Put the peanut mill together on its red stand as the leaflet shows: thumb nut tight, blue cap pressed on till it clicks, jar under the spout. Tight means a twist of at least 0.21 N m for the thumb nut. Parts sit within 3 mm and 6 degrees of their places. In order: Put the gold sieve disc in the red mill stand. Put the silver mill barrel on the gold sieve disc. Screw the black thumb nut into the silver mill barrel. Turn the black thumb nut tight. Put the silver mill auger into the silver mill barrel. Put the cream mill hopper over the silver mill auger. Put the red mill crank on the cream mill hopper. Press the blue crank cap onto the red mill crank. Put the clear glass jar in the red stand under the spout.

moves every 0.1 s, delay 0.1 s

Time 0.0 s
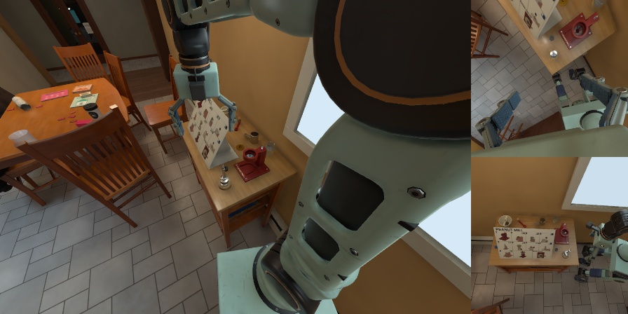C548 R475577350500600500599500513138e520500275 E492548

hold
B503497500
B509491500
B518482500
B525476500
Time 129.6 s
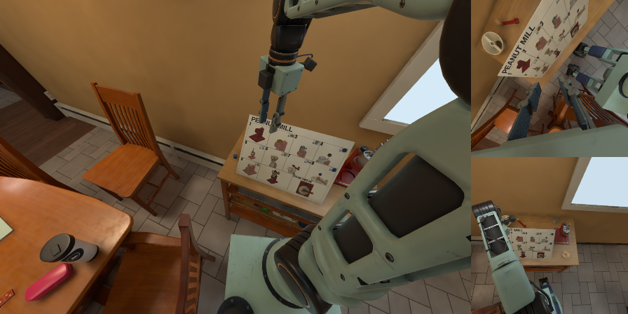C552 R524583355499600500549500413045e531499269 E505552

hold
hold
R500498500
R500492500e500492500
R500484500e500483500
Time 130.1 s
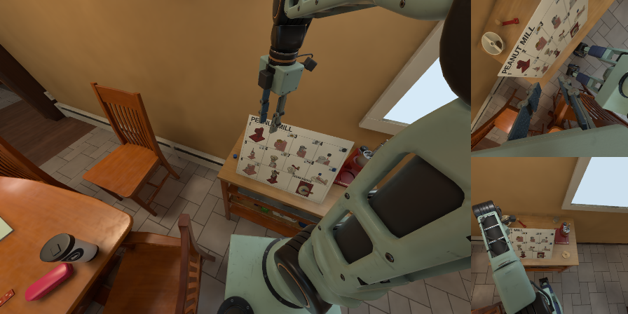C552 R524583355499600500549500413045e531499269 E505552

R500477500e500478500
R500474500e500478499
R500476500e500479500
R500478500e500479500
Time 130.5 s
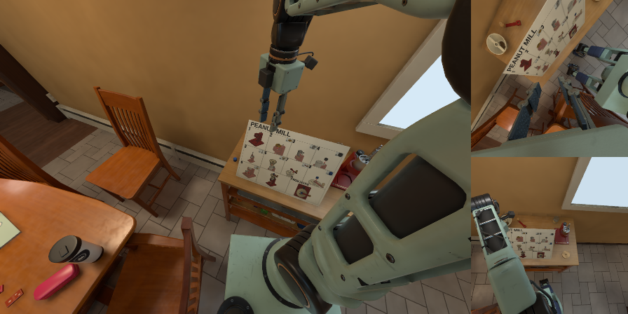C552 R524582355499600500549500413045e531498268 E505552

R500481500e500479500
R500488500e499481501
hold
hold
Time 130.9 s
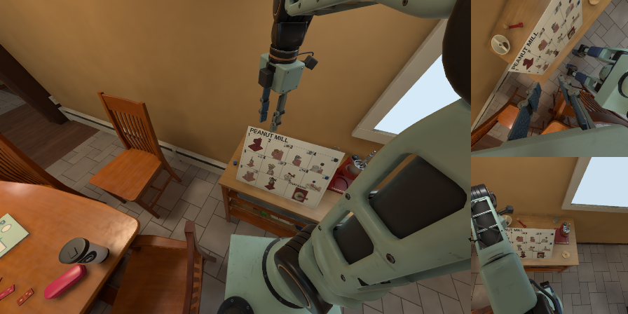C552 R524583355499600500549500413045e531499269 E505552

hold
hold
hold
R501502505500499500500
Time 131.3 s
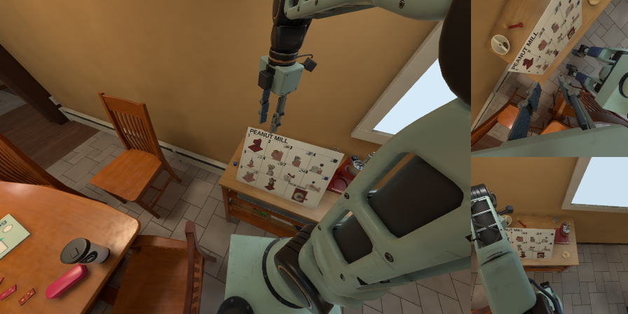C552 R524584355499600500549500413045e531499269 E505552

R501504511500498500500
R502508519500496500500
R503510525500494500500
R504513532500493500500
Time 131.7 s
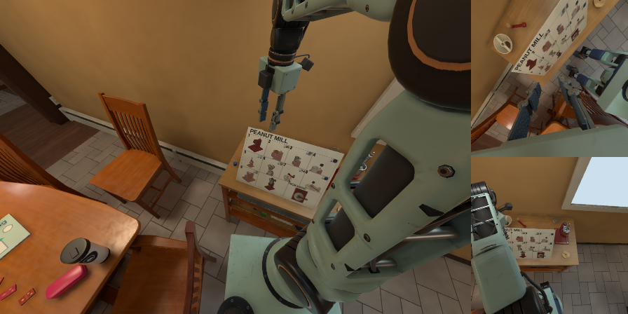C552 R524586361499600500553500415045e528500273 E505552

R504515537500492500500
R505516539501491500500e489513538
R505517539501491500500e493515538
R505516538501491500500
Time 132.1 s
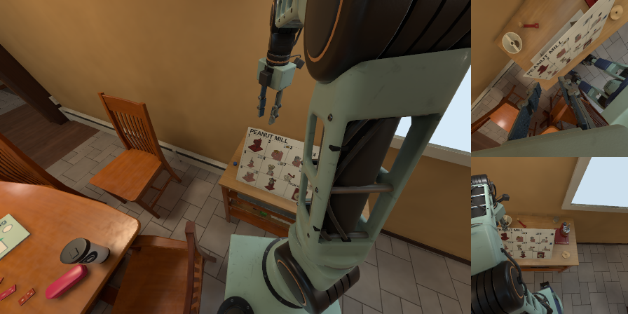C552 R527593377499600499563500423045e522504289 E505552

R504516539501491500500
R504517539501491500500
R505517539501491499500
R504519539501491500500
